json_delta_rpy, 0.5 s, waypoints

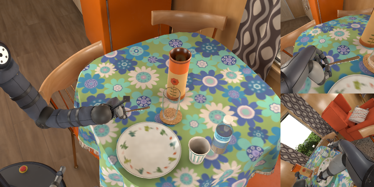R 523 -56 264, 22 97 -11, 97 -22 -7, 96, tips 15 -12 123, 21 106 124, 4 106 125, -13 107 122, -28 104 102. L 503 361 56, 40 29 -87, 59 -81 0, 0, tips 17 -36 106, 19 -53 108, 7 -45 65, -10 -42 57, -22 -41 52. Camera 809 -353 1045, -21 63 -75, 95 31 -1

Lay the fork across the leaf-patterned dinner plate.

{"right": {"position": {"x": -0.1, "y": 0.1, "z": 0.2}}, "left": {"position": {"x": 17.4, "y": -14.5, "z": -0.2}, "rotation": {"roll": 0.0, "pitch": 0.0, "yaw": -4.4}, "thumb": {"thumb_x": 1.0, "thumb_y": -3.5, "thumb_z": -1.8}, "index": {"index_x": 0.9, "index_y": 2.9, "index_z": -2.4}, "middle": {"middle_x": 0.0, "middle_y": -0.2, "middle_z": 0.2}, "ring": {"ring_x": -0.2, "ring_y": -0.3, "ring_z": -0.2}, "little": {"little_x": 0.4, "little_y": 0.0, "little_z": -0.1}}}
